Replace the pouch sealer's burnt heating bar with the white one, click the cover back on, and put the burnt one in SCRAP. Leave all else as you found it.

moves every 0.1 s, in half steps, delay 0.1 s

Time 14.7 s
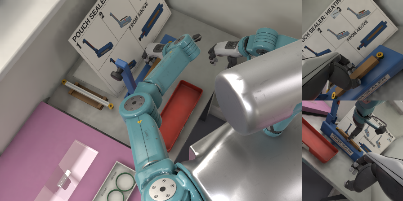C565 R557800422500600500413500549030t515524624i521569625m504570625e648754388 L502802425500600500587500451020t516472624i521437626m504437625e490739348

Lt502475491i499515494m500507496
Lt502473490i499517493m500509496
Lt503473490i499518493m500510496
hold
L500498500
L500494500
L500490500
L500484500
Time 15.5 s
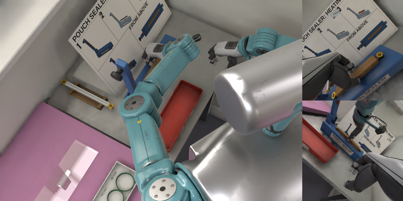C565 R557800422500600500413500549030t515524624i521569625m504570625e648754388 L502802425500600500587500451018t516470624i521438625m504437625e490739348

L501478497
L501480497
L500476500
L499476498
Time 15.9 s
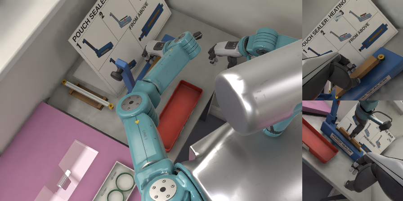C565 R557800422500600500413500549030t515524624i521569625m504570625e648754388 L502797424500600501587500451018t516470624i521438625m504438625e488737348

L499478498
L500488500
hold
hold
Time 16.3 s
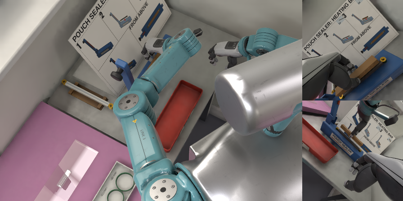C565 R557800422500600500413500549030t515524624i521569625m504570625e648754388 L502794424500600500587500451018t516470624i521438625m504438625e487736349

hold
L510500475500508500500
L519500448500514500500
L527500421500520500500e440520462
L530498407498526501500
